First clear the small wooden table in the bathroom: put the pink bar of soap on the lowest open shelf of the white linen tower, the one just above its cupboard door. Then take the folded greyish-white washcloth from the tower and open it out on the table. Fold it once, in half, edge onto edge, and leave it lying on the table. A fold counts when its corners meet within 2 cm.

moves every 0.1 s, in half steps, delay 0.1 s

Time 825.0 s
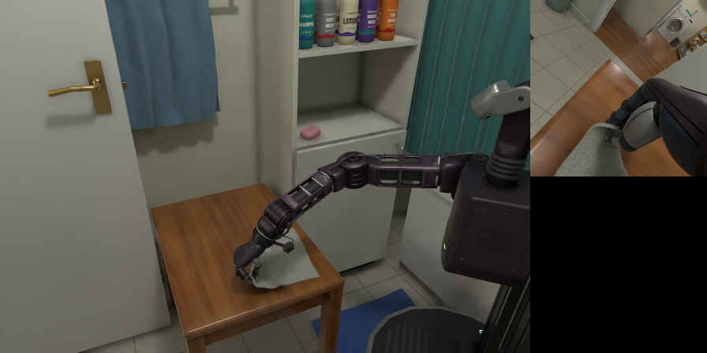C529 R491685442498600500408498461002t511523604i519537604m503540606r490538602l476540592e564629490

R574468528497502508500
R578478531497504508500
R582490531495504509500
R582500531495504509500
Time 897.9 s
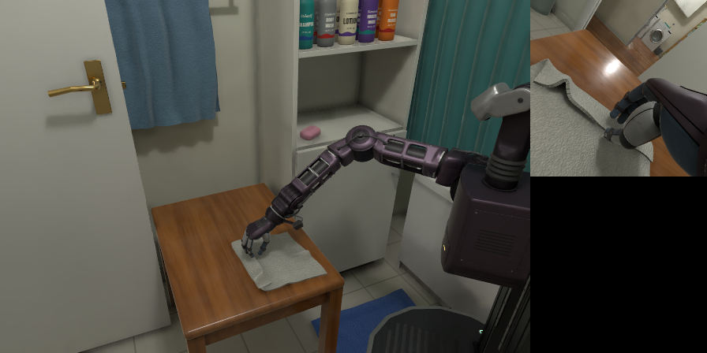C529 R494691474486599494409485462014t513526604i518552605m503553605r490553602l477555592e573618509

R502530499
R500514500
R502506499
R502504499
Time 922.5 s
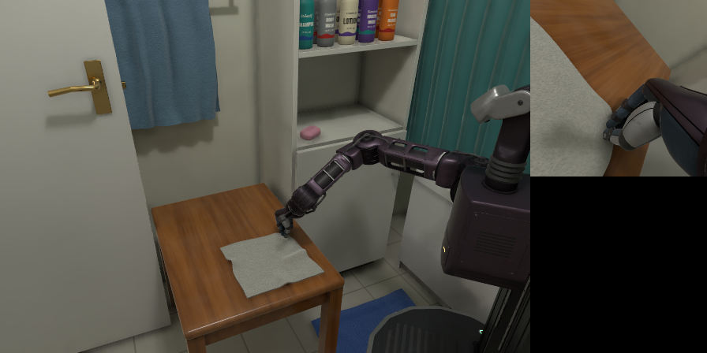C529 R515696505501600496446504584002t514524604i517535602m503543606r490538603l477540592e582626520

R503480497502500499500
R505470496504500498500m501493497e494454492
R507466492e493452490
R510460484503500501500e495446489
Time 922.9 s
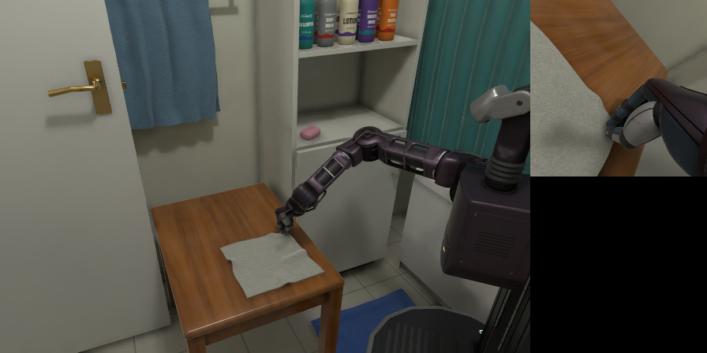C529 R516693505502600497446503584000t513528603i517536603m503541605r490538603l477540592e581621519

R513460476e497448488
R514462474502502499500e494448483
R513468476502502499500e497454484
R508478483e496470486
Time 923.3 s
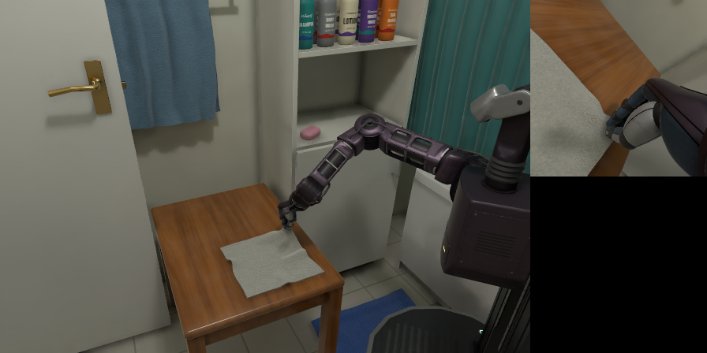C529 R518686501501600499446502584000t513528603i517536603m503541605r490538603l477540592e580611517

hold
hold
R502500499
hold
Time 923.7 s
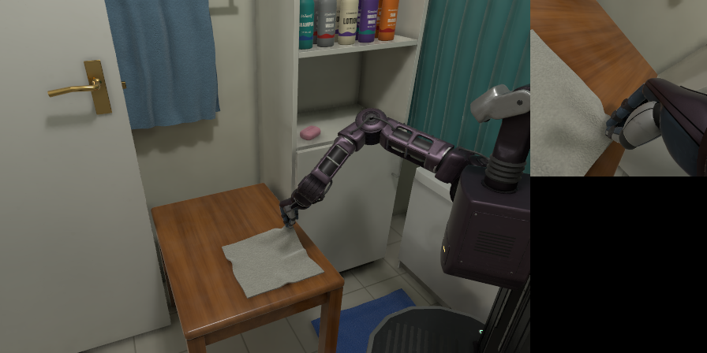C529 R519683499501600499446502584000t513528603i517536603m503541605r490538603l477540592e580607515

R507492490500502500500
R514478474501504502500e500476489
R523468459e496456476
R526466451503504503500e492444462
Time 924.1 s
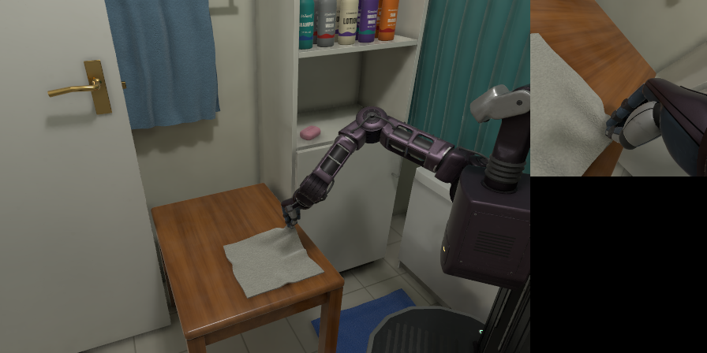C529 R521681496501600499448501585000t513528603i517536603m503541605r490538603l477540592e580605515

R529474447e488448455
R530486445503504501500e486454449
R532500444503504501500t501509497e482468446
R530512445503506501500e479488453
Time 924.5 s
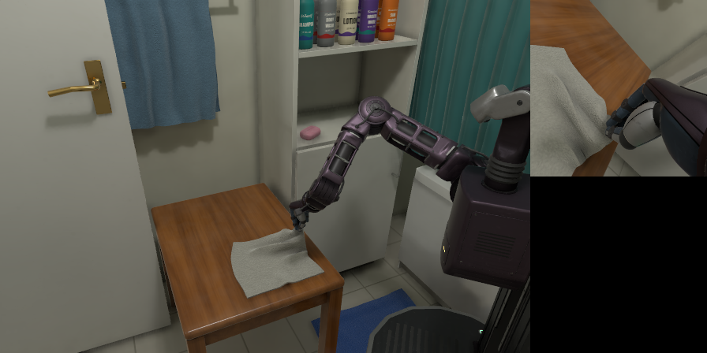C529 R526677486499600501450499586000t513528603i517536603m503541605r490538603l477540592e578595506

R528520450503506501500
R524522456503504501500
R516516468502502499500
R508508483
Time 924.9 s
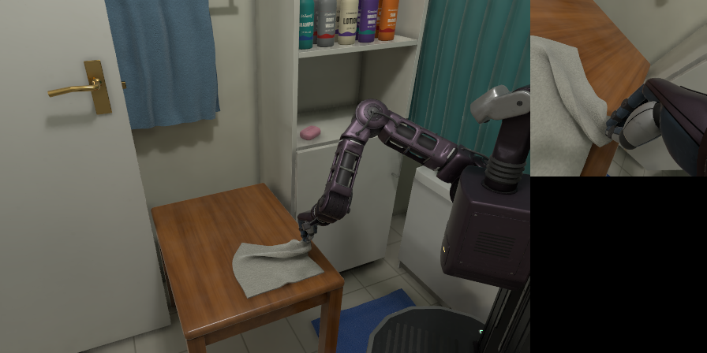C529 R531681477498600503453497588000t513528603i517536603m503541605r490538603l477540592e574594498

hold
R502500499
hold
R502500499
R506508495
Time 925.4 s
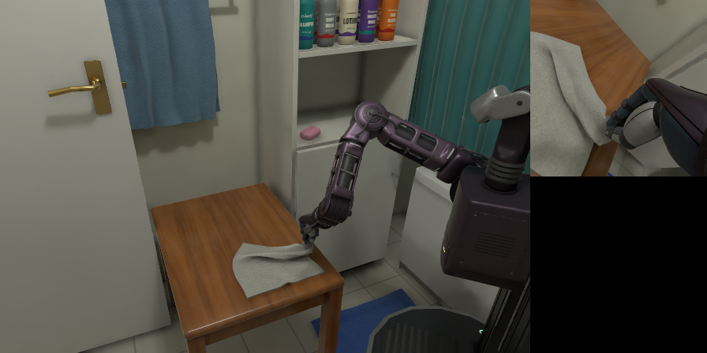C529 R532681476499600503453497588000t513528603i517536603m503541605r490538603l477540592e573595497

R511516491
R514520487501500502500
R516522486501502502500
R516524486
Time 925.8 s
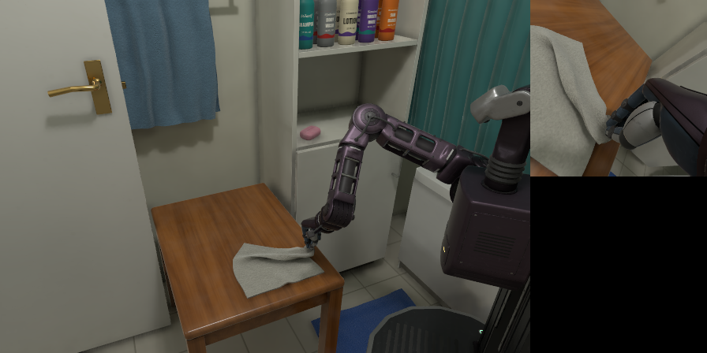C529 R534684474498600503453497588000t513528603i517536603m503541605r490538603l477540592e572597496

R514524487500502500500
R514522487500502500500e489508481
R513518485e489502476
R508510490
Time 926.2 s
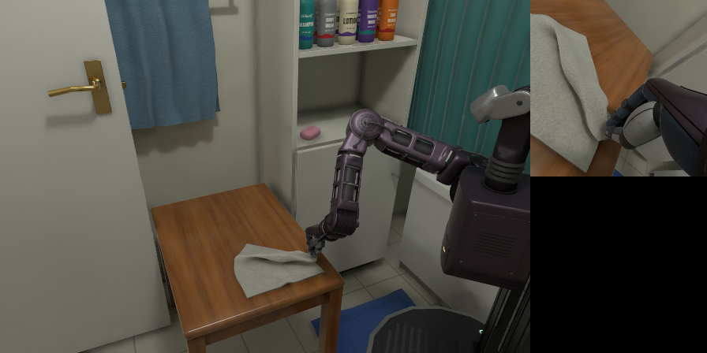C529 R537689472498600503454496589000t513528603i517536603m503541605r490538603l477540592e569599493

R504504494
hold
hold
hold
R492482510
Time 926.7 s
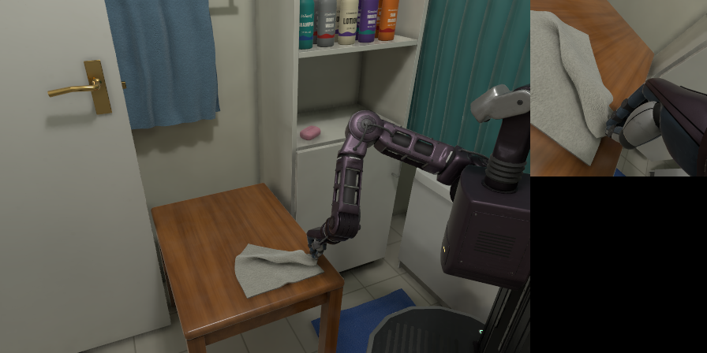C529 R538690471498600503454497589000t513529603i517536603m503541605r490538603l477540592e569599491

R485464524500498500500
R478456534500496500500
R477460541
R474468545499498498500
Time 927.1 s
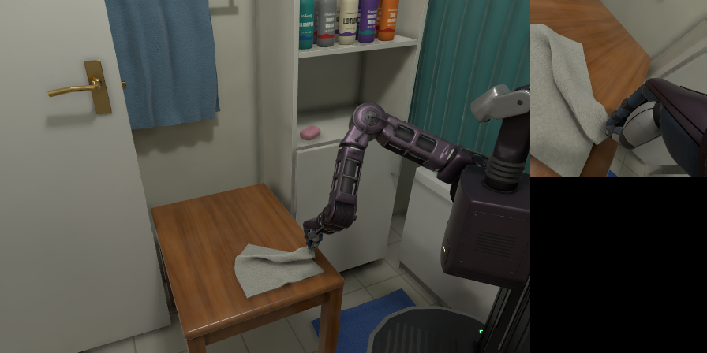C529 R534684476498600503453497588000t513529603i518536603m503541605r490538603l477540592e571596495

R475474546499498498500
R474486549497496499500
R472498550
R473510552497498499500
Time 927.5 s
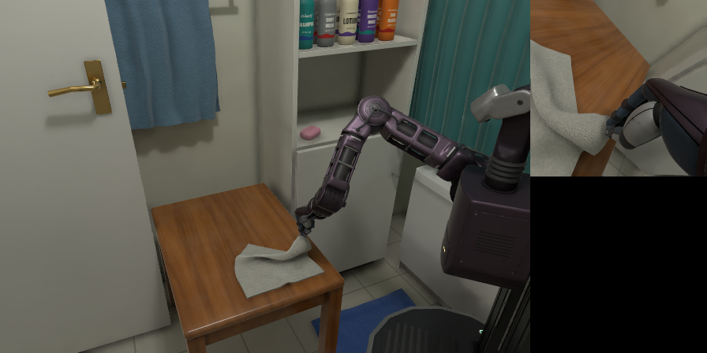C529 R528680487499600501451499587000t513529603i518537603m503541605r490538603l477540592e577593503

R474516549499498498500
R477522541500496500500
R482524532500496500500e503536527
R489518518e504530523
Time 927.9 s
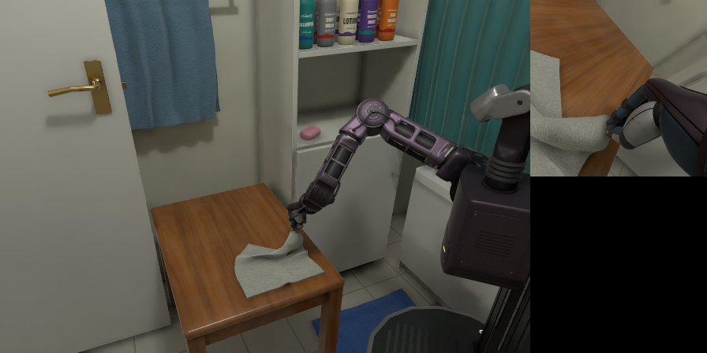C529 R524684495500600500449500586000t513529603i518537603m503541605r490538603l477540592e577597507

R497506508501498502500
hold
R501498497
hold
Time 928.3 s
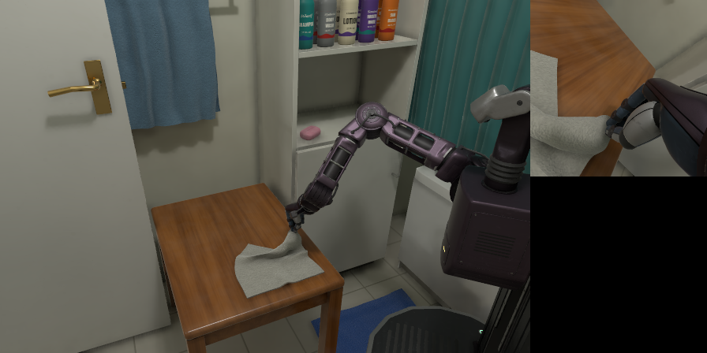C529 R523685496500600500448499586000t513529603i518537603m503541605r490538603l477540592e578600510

R505498491
R513496476500502500500
R519494465
R522496462499504498500
R520498462
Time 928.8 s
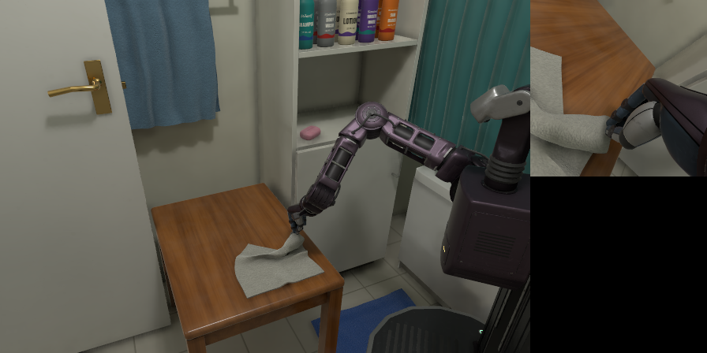C529 R525685493500600500449500586000t513529603i518537603m503541605r490538603l477540592e577599508

R520502462500504500500
R522506462
R523512463500502500500
R520516467499504498500
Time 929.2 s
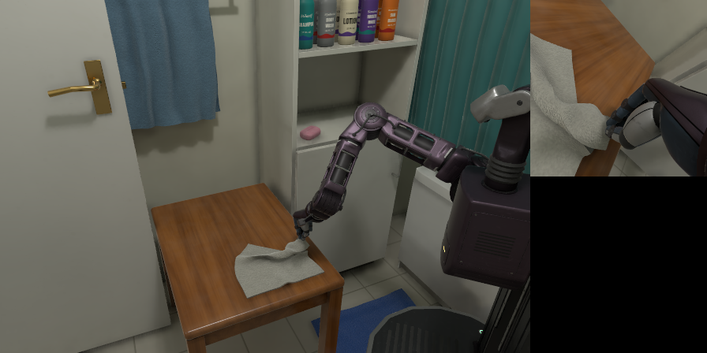C529 R529685486500600500451500587000t513529603i518537603m503541605r490538603l477540592e575599505

R518520468
R515518476
hold
R502502495
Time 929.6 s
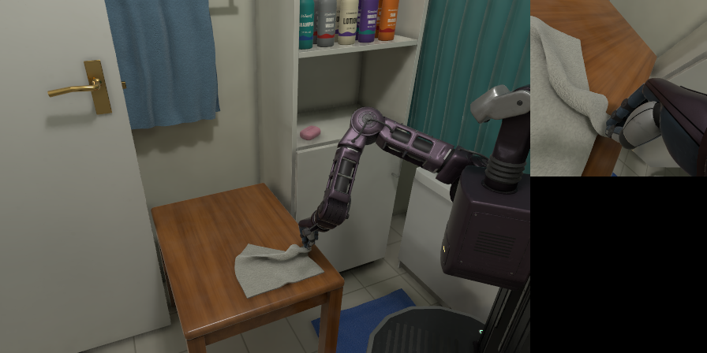C529 R533689479501600500453501588000t513529603i517536603m503541605r490538603l477540592e573602502

R499500498500502500500
hold
hold
R506502493501498502500
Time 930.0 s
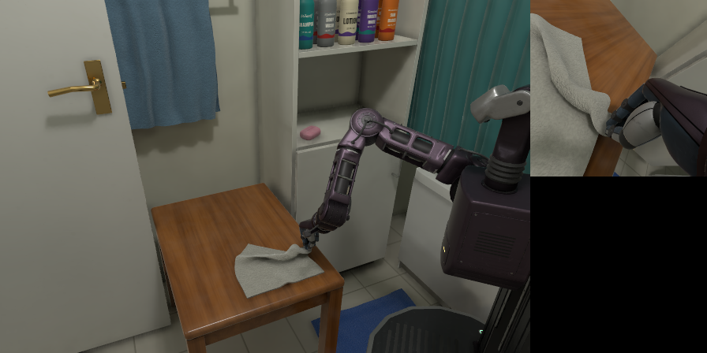C529 R533689479501600500453501588000t513529603i517536603m503541605r490538603l477540592e572602502

R508506490
R507506490
hold
hold
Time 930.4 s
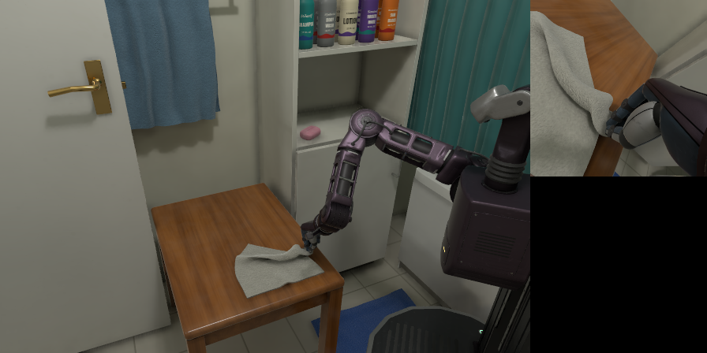C529 R534690478500600500453500588000t514529603i517536603m503541605r490538603l477540592e572602501

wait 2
Rt500507498i500499500m500498499r500502500l500502500
Rt499499500i501510502m500508500r500507500l498509501
Rt499490501i502520503m500518500r499519501l498518501
Rt499487501i501522502m500521501r500520501l501522500
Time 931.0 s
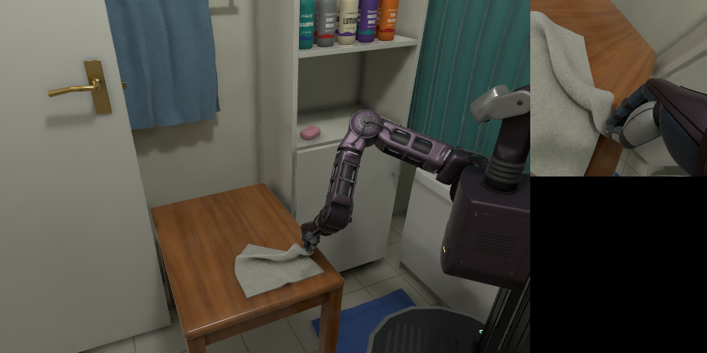C529 R534690478500600500453500588001t513529603i518540604m503546605r489543602l475545592e572602501

Ri499521500m500515499r501513500l502515499
Ri498516498m500509498r501508499
Ri498508499m500503499l501503499
hold
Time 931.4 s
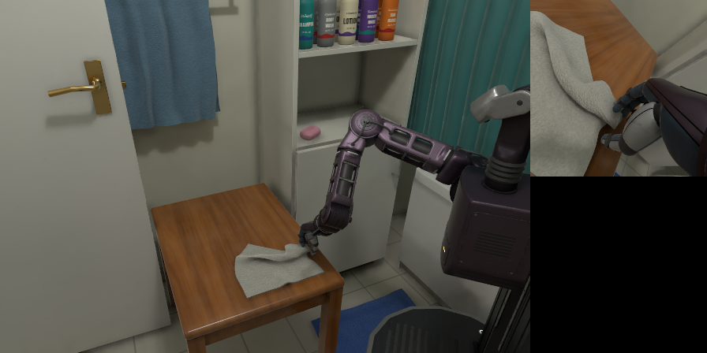C529 R534690478500600500453500588037t512516604i517565604m503567605r490562603l477564592e572602501

R500496500m501498500
R500490500i500500501m501497500
R501482497m501496500
R501474497i500500501m501496500
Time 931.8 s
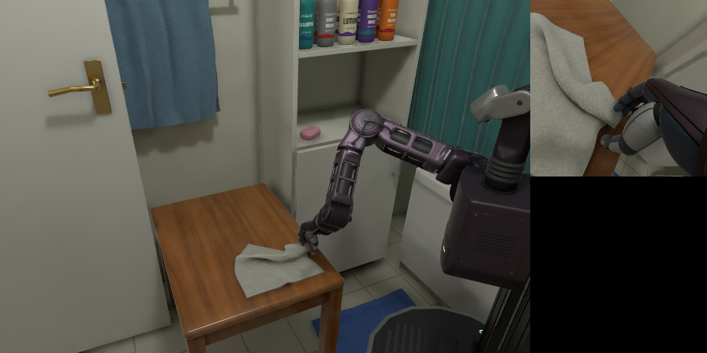C529 R534689478500600500453500588036t512516604i517565605m503566605r490563602l477565591e572602501

R500468500m501495499
R497468508497500499500i499500500
R490474518494498496500
R482482532489498494500i500501500m500496500
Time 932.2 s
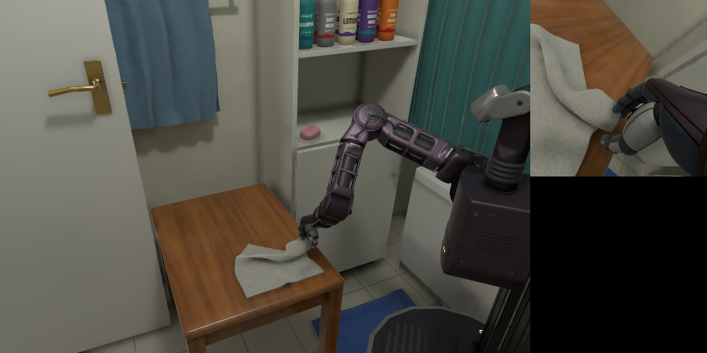C529 R533683479500600499452501588034t512516604i517562605m504564605r490563602l477565591e574598502

R477488541485498491500
R475492546482498490500
R476492544482496490500
R478494538485496491500m501498499
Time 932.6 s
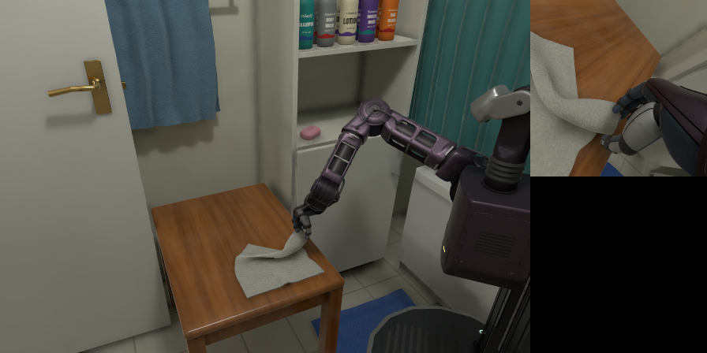C529 R529681487506599488451513586033t512516604i518562605m503562606r490563602l477565591e579598510

R484494527490498493500i500502500
R493496514
hold
Ri499503500
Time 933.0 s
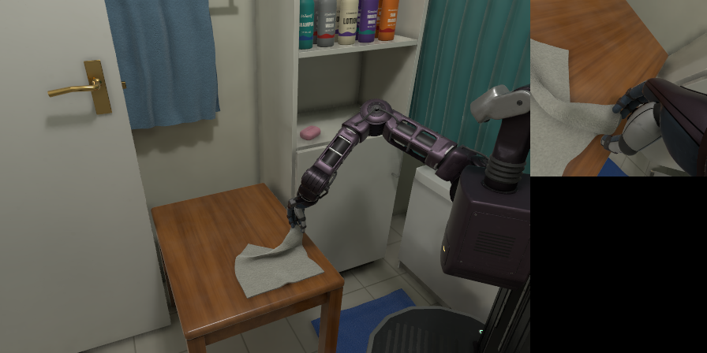C529 R527680492511598482451521585033t512516604i518562605m504562605r490563602l477565591e582600514

hold
R500496496m500499499
R507480486501500502500e503480492
R513464475
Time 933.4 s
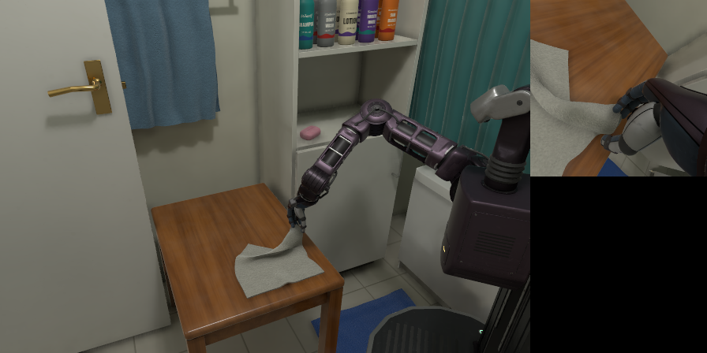C529 R527680491510598482451520585034t512516604i518563605m503563605r490563602l477565591e582599514

R518460461503500503500
R521468453505502502500i500502501m500498500
R523480448506502504500
R524490445505502502500
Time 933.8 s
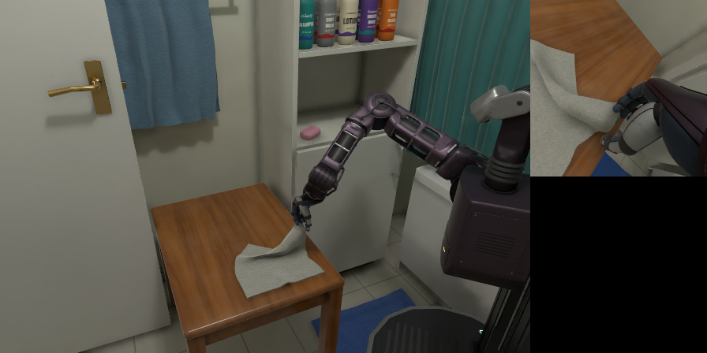C529 R530673484508598485451517586034t512516604i518564606m503563605r490563602l477565591e582593511

R524502445505502502500e481480458
R523510444505502502500i499500500e477484453
R522516446503502503500m501499500e476494456
R521518453503504501500e478494457
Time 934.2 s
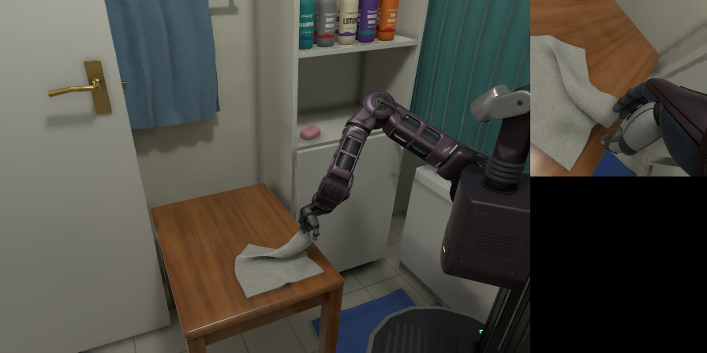C529 R534674473506599488452513587034t512516604i517564606m503562605r490563602l477565591e579590503

R514512472503502501500i500499499e487494466
R506504489
hold
Rm500501500
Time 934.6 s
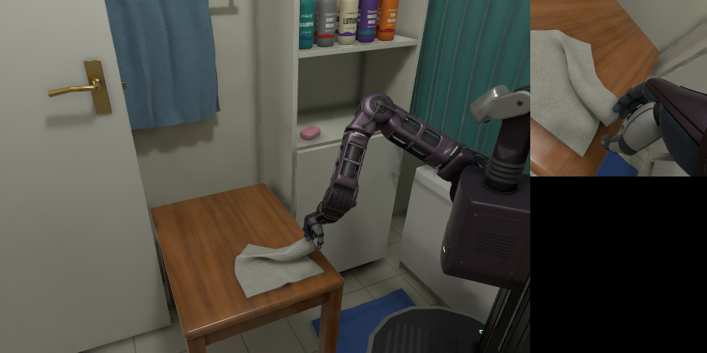C529 R537676469505599489453512587033t512516604i518563605m504561605r490563602l477565591e576589497

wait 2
Ri500499500
R501502497
R504510494m501501500
R508520488503500501500i499498500
R509524485505500502500
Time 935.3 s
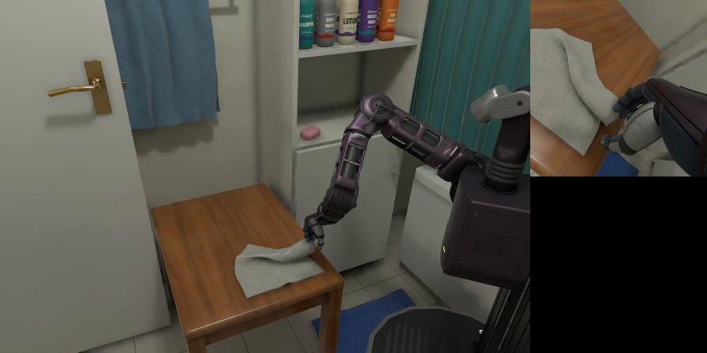C529 R537677468505599489453512587034t512516604i518563605m504562605r490563602l477565591e576590497

R509526487505500502500m500502500
R510526489505502502500m500502501
R508528490506502504500
R508528490508502503500
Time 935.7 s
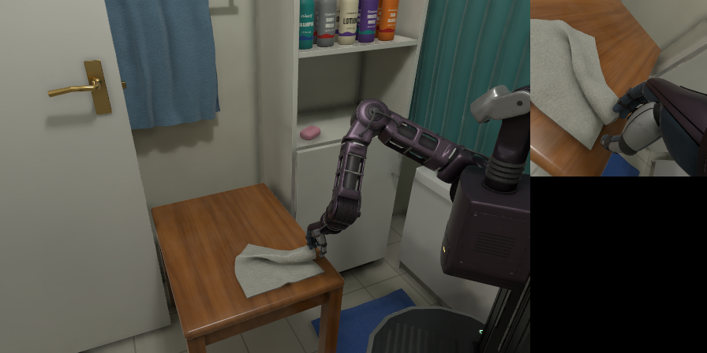C529 R539683466504600493453508588034t512516604i518564605m504562605r490563602l477565591e572592493

R507526490506502504500i499497500
R504516494
hold
hold
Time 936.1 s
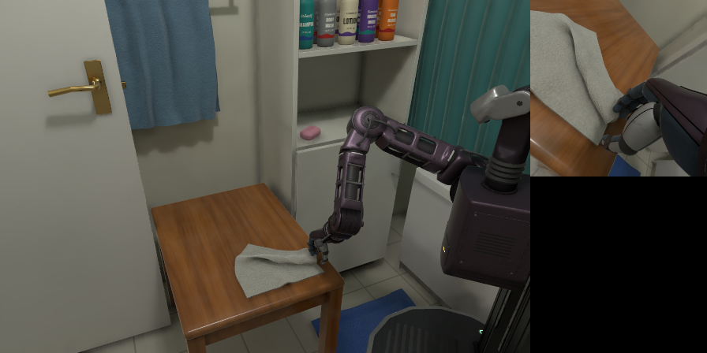C529 R540687464502600496454504589034t512516604i518563606m503562605r490563602l477565591e569596490

R501498497502500499500m500503500
R506500493504500500500
R509504487505500502500i500497499
R512508483506500504500
R513512481506500504500e487518482
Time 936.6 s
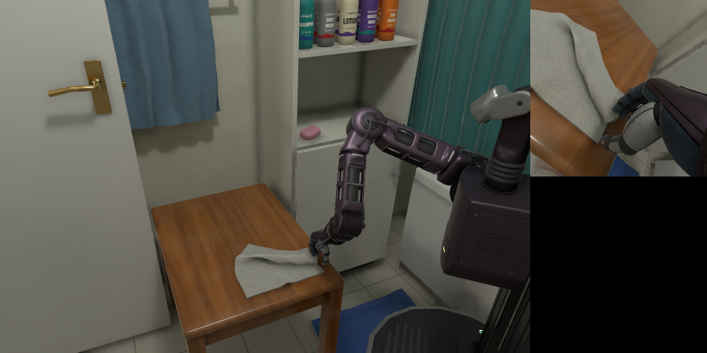C529 R541688463501600499454502589034t512516604i518562605m503563605r490563602l477565591e568597487

R513514481505500502500e487524486
R512516483504500500500e488528492
R509516485503500503500
R508516488503500503500i499499500m500500501
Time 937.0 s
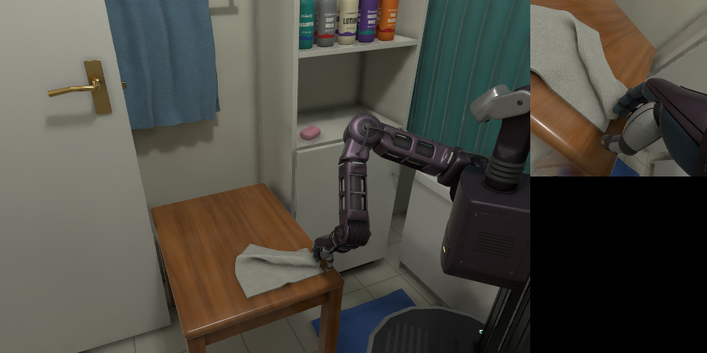C529 R543690460500600502454498589034t512516604i518561605m503564605r490563602l477565591e566600485

R505512491m500499500
Ri500500501
R502500499i500501501
Rm501499500
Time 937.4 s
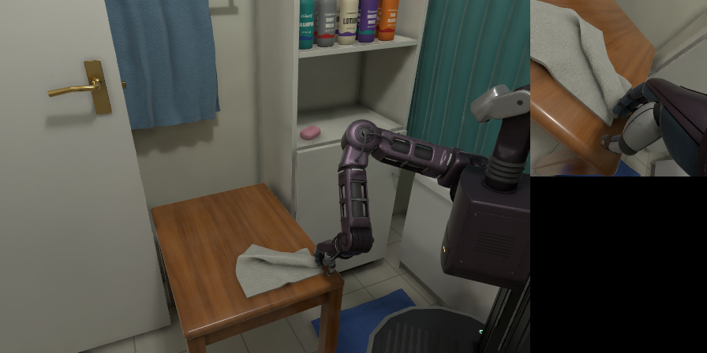C529 R544693459498600503454496589033t512516604i517561605m503564606r490563602l477565591e565603483

Rm501498500
Ri500502500
Ri500496500m500503500
Ri501498500
Ri500498500
Ri500498500m500504499
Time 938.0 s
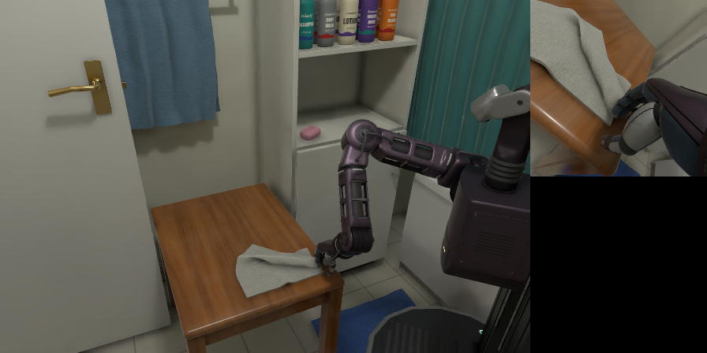C529 R544692459498600503454496589034t512516604i518559606m504566606r490563602l477565591e565603483

Ri500498500
Ri500498500m500504500
Ri500497500m500504500
hold
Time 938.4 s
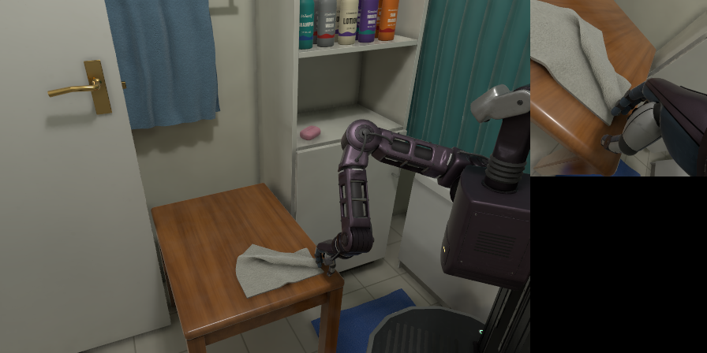C529 R544692459498600503454496589035t512516604i518557606m503571605r490563602l477565591e565603483

Ri500497500
Ri500496499
hold
Ri500498500
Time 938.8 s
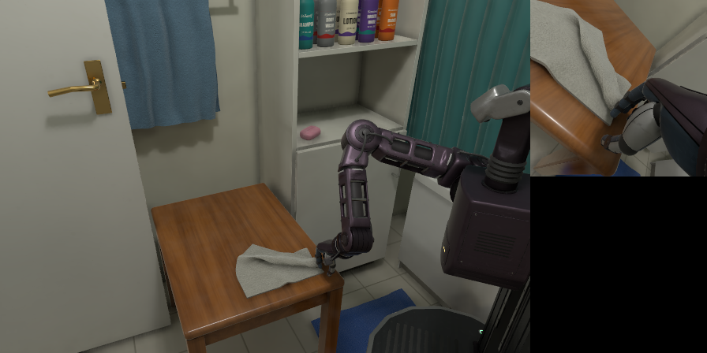C529 R544692459498600503454496589034t512516604i518552605m503573605r490563602l477565591e565603483

hold
hold
R500490500
R498480501
R490470507499496498500
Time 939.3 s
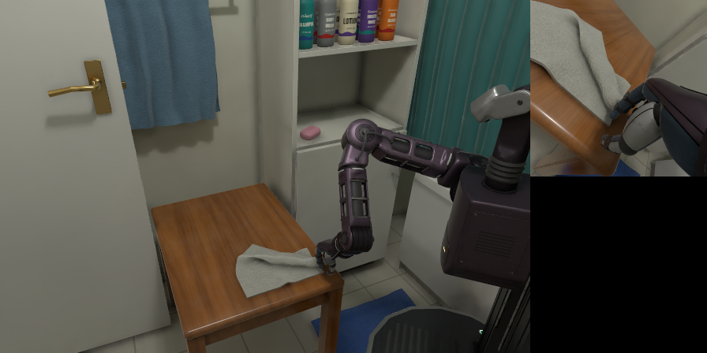C529 R544691459498600503454496589033t512516604i518551606m503573605r490563602l477565591e565602483

R482468513497490497500
R475468518497488497500e519466522
R477470517497488499500e519460513
R483480512497492499500e514468502
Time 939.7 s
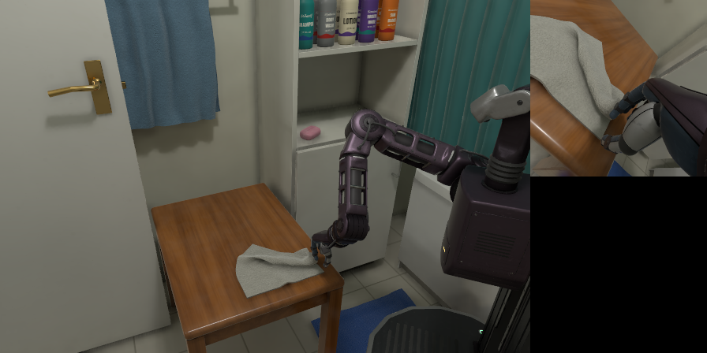C529 R539685462500600501448499585033t512516604i518551606m503573605r490563602l477565591e569595487

Re507486501
hold
hold
R502498499
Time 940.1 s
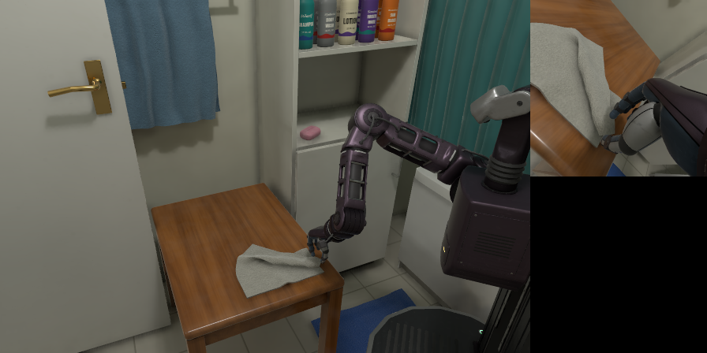C529 R539684463500600500447500585033t512516604i518551606m503573605r490563602l477565591e570593487

hold
hold
hold
R477496513500492500500t500496500i500515500m500494500r500504500l500504500
R451492528500484500500
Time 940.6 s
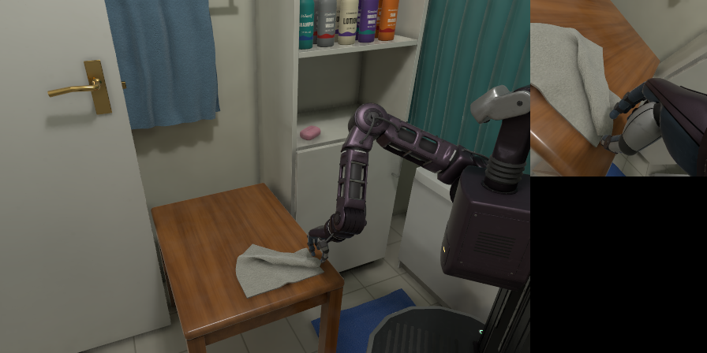C529 R538684463500600500446500584034t512516604i518552606m503573605r490563602l477565591e570593487

R429490541500478500500m500495500
R420488547499474498500e510526557
R415488549497472499500e512544569
R417494549498472501500e510554566
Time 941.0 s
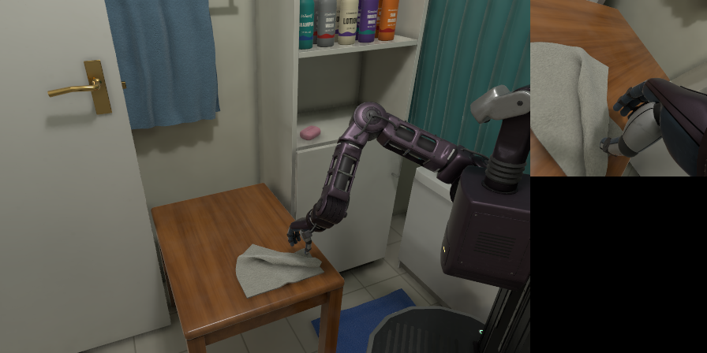C529 R524681471502600500434501575041t512512604i518566606m503567605r490566602l477569591e572595494

R421504544498474501500e505554546
R423512539500474500500e500560533
R424518536500476500500e496562521
R424520536498476501500
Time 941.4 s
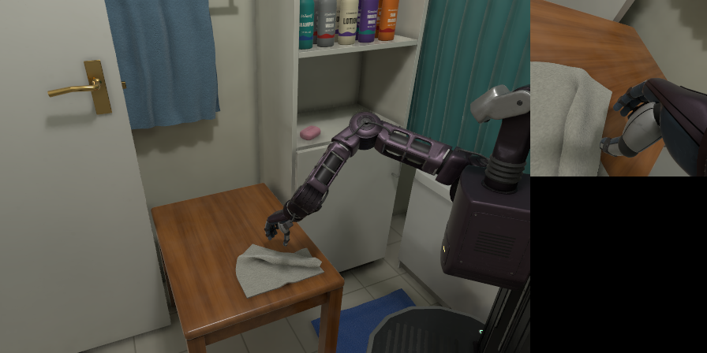C529 R509683480503600499422503562041t512512604i518566606m503567605r490566602l477569591e573606504

R429520532498478501500
R436518529499478503500e493552499
R446516522499482503500e491552495
R458514519498486501500
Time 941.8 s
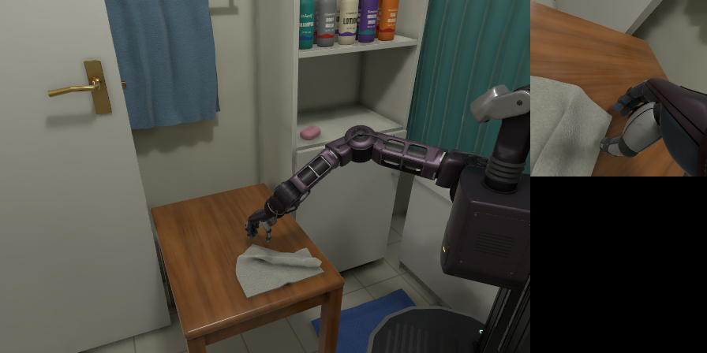C529 R495687487503600498413504549041t512512604i518566606m503567605r490567602l477569591e571616505

R475506509
hold
R499498498501500502500
hold
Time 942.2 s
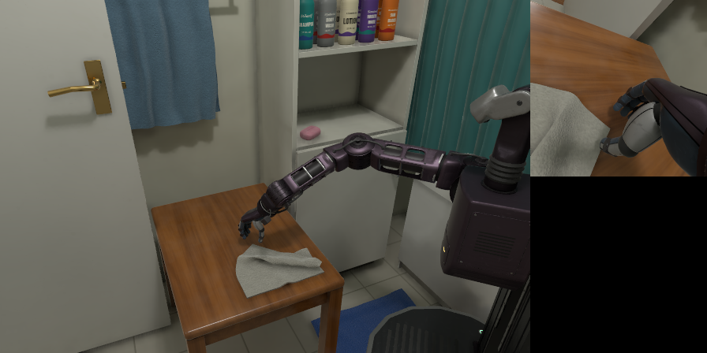C529 R491688489504600498411504545041t512512604i518566606m503567605r490567602l477569591e570621504

hold
hold
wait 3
R498510496
R498528496
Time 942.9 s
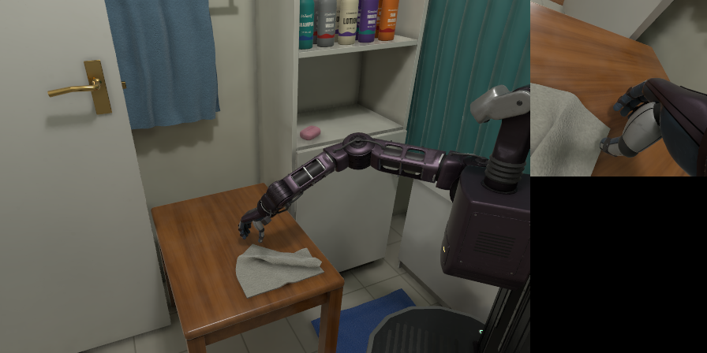C529 R491688489503600498411504545041t512512604i518566606m503567605r490567602l477569591e570621504

R498542496
R499542498
R499532498500498500500
R500518500
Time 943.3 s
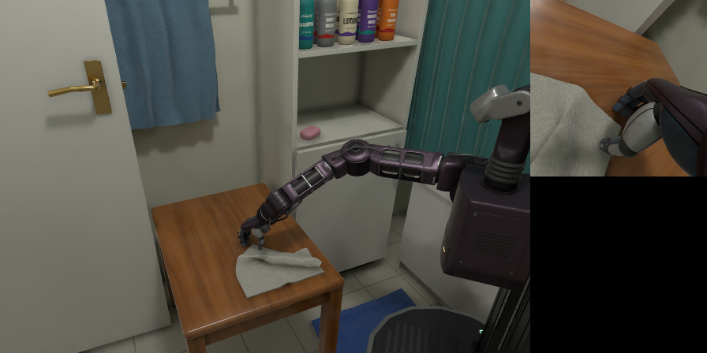C529 R490696488503600498411504545042t512512604i518566606m503567605r490567602l477569591e569627502

R502510499
R502508499
R502506499i500501500
Rt500501501
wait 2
Rt500505500i500495500m500495500r500495500l500494500
R500504500
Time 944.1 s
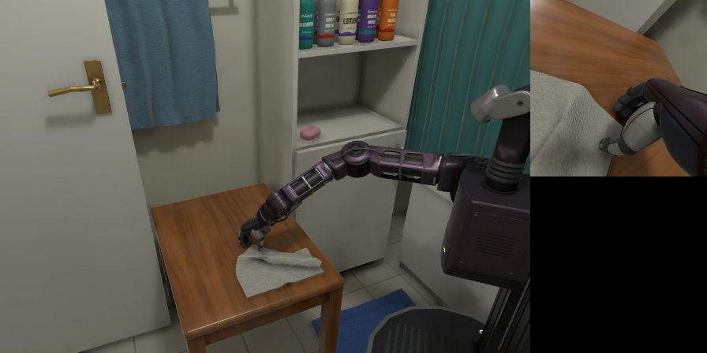C529 R490696488503600498411504545042t512512605i518567605m503567605r490566602l477569591e569627502

Ri500495500m500495500r500495500l500494500
R500504500t500505500i500494500m500495500r500495500l500494500
Ri500494500m500495500r500494500l500495500
Rt500501500i500494500m500495500r500494500l500495500
